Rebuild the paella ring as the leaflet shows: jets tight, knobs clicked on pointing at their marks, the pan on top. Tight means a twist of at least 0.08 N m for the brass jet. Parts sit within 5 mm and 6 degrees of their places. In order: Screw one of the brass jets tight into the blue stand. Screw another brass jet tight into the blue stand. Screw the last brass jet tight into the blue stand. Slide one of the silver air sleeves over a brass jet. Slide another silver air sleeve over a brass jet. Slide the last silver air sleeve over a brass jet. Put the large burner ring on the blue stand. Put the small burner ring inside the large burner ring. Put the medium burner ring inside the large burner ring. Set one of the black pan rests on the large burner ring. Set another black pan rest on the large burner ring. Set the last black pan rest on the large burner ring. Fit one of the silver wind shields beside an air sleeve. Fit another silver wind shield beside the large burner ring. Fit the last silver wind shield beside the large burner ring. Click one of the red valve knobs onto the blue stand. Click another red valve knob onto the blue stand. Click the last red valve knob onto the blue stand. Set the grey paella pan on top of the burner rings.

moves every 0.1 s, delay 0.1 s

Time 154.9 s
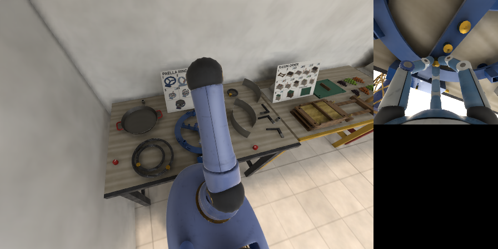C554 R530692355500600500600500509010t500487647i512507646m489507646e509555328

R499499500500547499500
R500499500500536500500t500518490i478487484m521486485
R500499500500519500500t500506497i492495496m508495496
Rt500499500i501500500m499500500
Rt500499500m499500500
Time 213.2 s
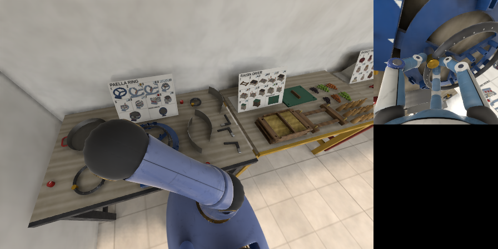C554 R450685326489593534474465590018t500471646i509508647m492507647e472551276

Rt500499500i502500499m498501499
Rt500497500i503501499m497501499
R500500500t500492500i512505499m488505499
Rt500492500i515506500m485507500
Rt500497500i511505500
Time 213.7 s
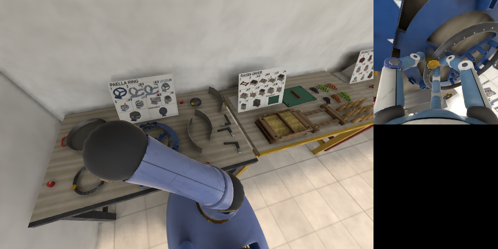C554 R450685326489593534474464590037t500463646i519512646m483511646e472551276

Rt500502500m493503501
Rt500504500
Rt500504500i501500500
Rt500504500
Rt500505500
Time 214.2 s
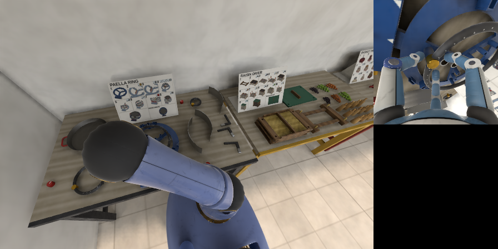C554 R450685326489593534474464590044t500466646i524514646m476514647e472552276

Rt500505500
R500497500
R501492501t500503500
R506485507t500503500
R512478515
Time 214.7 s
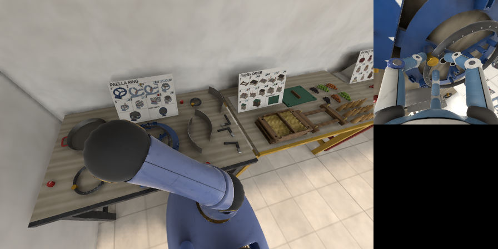C554 R451682326489593534474464590041t500470647i524514646m476514647e473550275

R517477523t500503499
R521480527
R519486524t500500499
R513492517t500499500
R507496509
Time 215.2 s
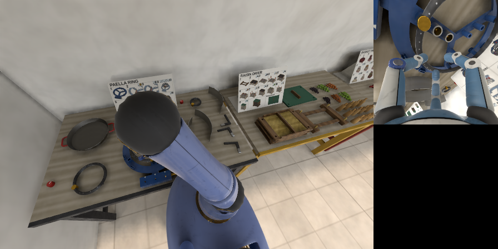C554 R460672338489593534474464590039t500473646i524514646m476514647e485542283

hold
hold
hold
B503502500
B512507501
